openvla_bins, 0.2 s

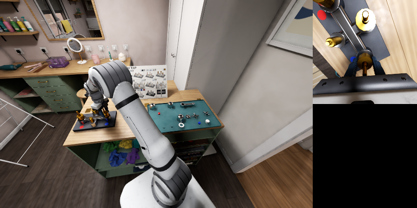R -371 66 769, 0 74 67, 27 -65 71, 39. Base. Head -31 43. Camera 657, 0 -74 -68

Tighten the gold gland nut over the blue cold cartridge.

128 128 128 130 189 184 70 128 128 128 128 128
